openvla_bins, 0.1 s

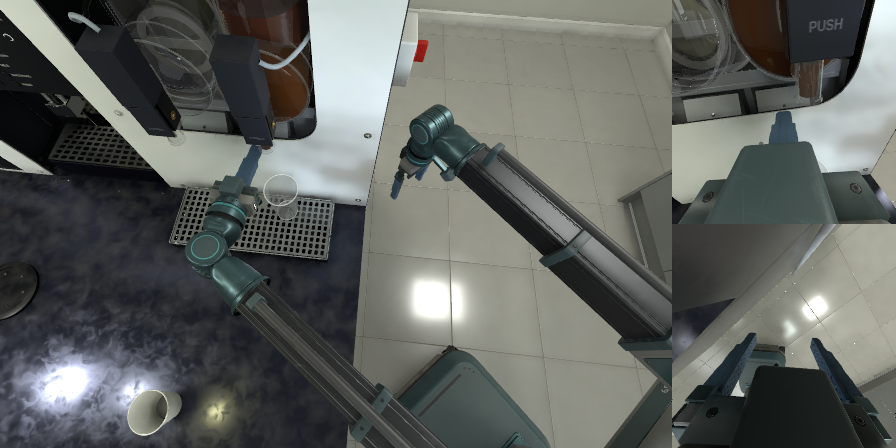R 189 -103 859, 0 38 92, 78 -58 24, 80. L -165 -147 659, 19 -84 51, 98 18 -6, 0. Camera 1739, 0 -38 -92

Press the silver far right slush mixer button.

128 128 128 128 128 128 255 128 128 128 128 128 128 4
